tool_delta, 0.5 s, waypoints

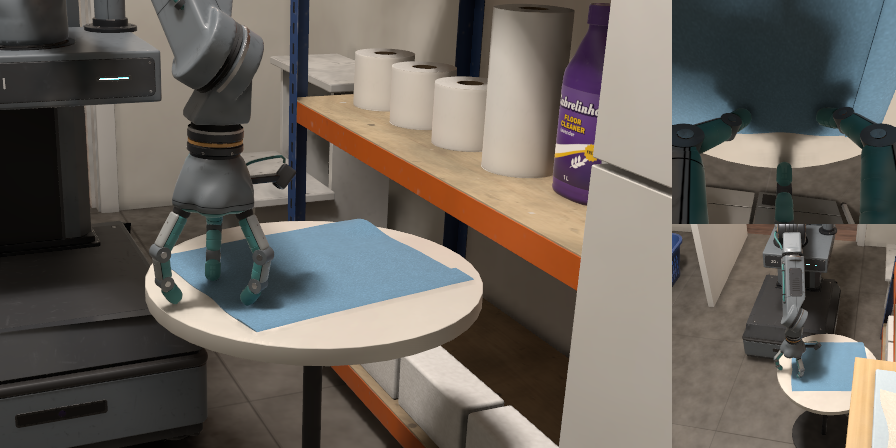R -127 413 997, -3 100 -3, 9 -2 -100, 74, tips 0 -45 147, 40 22 147, -38 23 147. Camera 896, 1 32 95, 100 -3 0

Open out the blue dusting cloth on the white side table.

R510494459513521500499t500500500i499501500m500500500
